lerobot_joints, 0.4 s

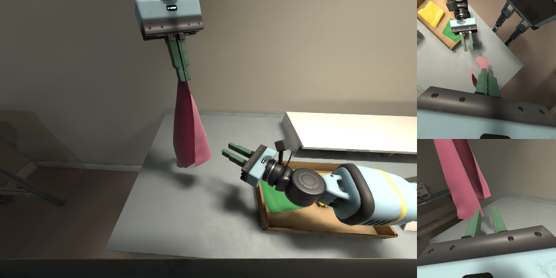R joints 83 56 -91 132 151 27 -85, 457 -64 225, 64 76 -10, 77 -64 0, 24. L joints 151 9 -121 61 -24 100 73, 485 54 442, -32 -18 -93, -48 87 0, 2. Torso joints 457. Base. Head 0 46. Camera 164 0 574, 70 0 -72, 0 -100 0
{"right_j1.pos": 82.9, "right_j2.pos": 56.4, "right_j3.pos": -90.8, "right_j4.pos": 131.9, "right_j5.pos": 150.7, "right_j6.pos": 27.1, "right_j7.pos": -84.9, "right_grip.pos": 22, "left_j1.pos": 150.9, "left_j2.pos": 9.0, "left_j3.pos": -120.9, "left_j4.pos": 60.8, "left_j5.pos": -23.9, "left_j6.pos": 99.5, "left_j7.pos": 72.8, "left_grip.pos": 2, "t1.pos": 456.8, "forward.pos": 0.0, "left.pos": 0.0, "turn_left.pos": 0.0, "pan.pos": -0.1, "tilt.pos": 45.7}

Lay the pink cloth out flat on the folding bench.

{"right_j1.pos": 84.5, "right_j2.pos": 52.0, "right_j3.pos": -91.4, "right_j4.pos": 129.7, "right_j5.pos": 152.8, "right_j6.pos": 30.4, "right_j7.pos": -86.0, "right_grip.pos": 22, "left_j1.pos": 150.9, "left_j2.pos": 9.0, "left_j3.pos": -120.9, "left_j4.pos": 60.8, "left_j5.pos": -23.9, "left_j6.pos": 99.5, "left_j7.pos": 72.9, "left_grip.pos": 0, "t1.pos": 456.8, "forward.pos": -0.1, "left.pos": -0.1, "turn_left.pos": 0.0, "pan.pos": -0.1, "tilt.pos": 45.7}
